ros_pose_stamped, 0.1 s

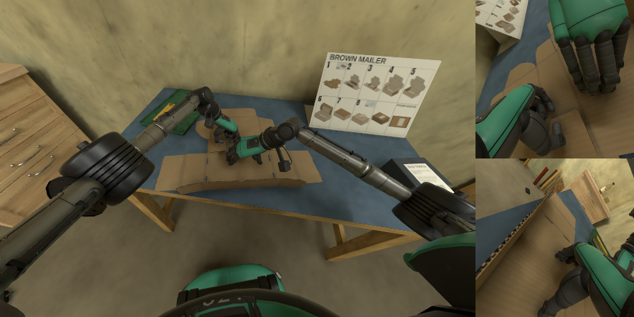R 488 -102 813, 23 -1 -97, 15 99 3, 96, tips 11 -11 123, 19 102 125, 4 101 125, -12 103 122, -28 101 104. L 610 -43 805, 0 15 -99, -9 98 15, 10, tips 18 -28 106, 18 -64 108, 6 -43 74, -10 -40 66, -21 -39 60. Base. Head -9 43. Camera 135 -12 1279, 63 -11 -77, -15 -99 2
right_pose: {position: {x: 0.4883, y: -0.1017, z: 0.8134}, orientation: {x: 0.075, y: 0.991, z: 0.005, w: 0.113}}
right_gripper: {position: 0.0960}
right_thumb: {thumb_x: 0.0107, thumb_y: -0.0107, thumb_z: 0.1231}
right_index: {index_x: 0.0186, index_y: 0.1016, index_z: 0.1254}
right_middle: {middle_x: 0.0042, middle_y: 0.1008, middle_z: 0.1247}
right_ring: {ring_x: -0.0124, ring_y: 0.1028, ring_z: 0.1216}
right_little: {little_x: -0.0279, little_y: 0.1009, little_z: 0.1042}
left_pose: {position: {x: 0.6095, y: -0.0430, z: 0.8047}, orientation: {x: -0.045, y: 0.996, z: 0.075, w: 0.001}}
left_gripper: {position: 0.0105}
left_thumb: {thumb_x: 0.0177, thumb_y: -0.0284, thumb_z: 0.1059}
left_index: {index_x: 0.0179, index_y: -0.0645, index_z: 0.1077}
left_middle: {middle_x: 0.0064, middle_y: -0.0432, middle_z: 0.0739}
left_ring: {ring_x: -0.0103, ring_y: -0.0399, ring_z: 0.0662}
left_little: {little_x: -0.0214, little_y: -0.0390, little_z: 0.0596}
base: {forward: 0.0000, left: 0.0000, turn_left: 0.000}
head: {pan: -0.150, tilt: 0.750}

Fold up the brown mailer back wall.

right_pose: {position: {x: 0.4885, y: -0.1050, z: 0.7913}, orientation: {x: 0.074, y: 0.992, z: -0.006, w: 0.101}}
right_gripper: {position: 0.0820}
right_thumb: {thumb_x: 0.0147, thumb_y: 0.0003, thumb_z: 0.1266}
right_index: {index_x: 0.0206, index_y: 0.0976, index_z: 0.1264}
right_middle: {middle_x: 0.0042, middle_y: 0.0998, middle_z: 0.1257}
right_ring: {ring_x: -0.0125, ring_y: 0.1030, ring_z: 0.1217}
right_little: {little_x: -0.0281, little_y: 0.1024, little_z: 0.1034}
left_pose: {position: {x: 0.6136, y: -0.0369, z: 0.8092}, orientation: {x: -0.045, y: 0.998, z: 0.051, w: -0.001}}
left_gripper: {position: 0.0157}
left_thumb: {thumb_x: 0.0167, thumb_y: -0.0244, thumb_z: 0.1078}
left_index: {index_x: 0.0169, index_y: -0.0675, index_z: 0.1077}
left_middle: {middle_x: 0.0057, middle_y: -0.0433, middle_z: 0.0737}
left_ring: {ring_x: -0.0104, ring_y: -0.0404, ring_z: 0.0659}
left_little: {little_x: -0.0211, little_y: -0.0391, little_z: 0.0597}
base: {forward: 0.0001, left: -0.0001, turn_left: 0.000}
